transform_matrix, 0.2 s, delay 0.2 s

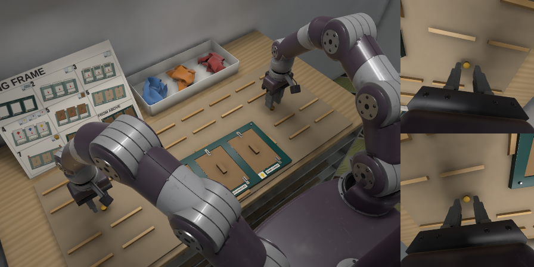R 488 -303 50, -1 0 -100, -2 100 0, 30. L 478 364 49, -1 0 -100, -2 100 0, 30. Base. Camera -20 348 849, 53 -35 -78, -57 -82 -2
right matrix: -1.000 -0.016 -0.010 0.488 -0.016 1.000 0.001 -0.303 0.010 0.002 -1.000 0.050; gripper: 0.030
left matrix: -1.000 -0.018 -0.011 0.478 -0.018 1.000 -0.001 0.364 0.011 -0.001 -1.000 0.049; gripper: 0.030
base: 0.000 0.000 0.000

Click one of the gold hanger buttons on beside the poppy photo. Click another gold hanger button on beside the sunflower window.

right matrix: -1.000 -0.016 -0.009 0.489 -0.016 1.000 0.002 -0.305 0.009 0.002 -1.000 0.026; gripper: 0.024
left matrix: -1.000 -0.018 0.000 0.476 -0.018 1.000 0.003 0.363 0.000 0.003 -1.000 0.026; gripper: 0.024
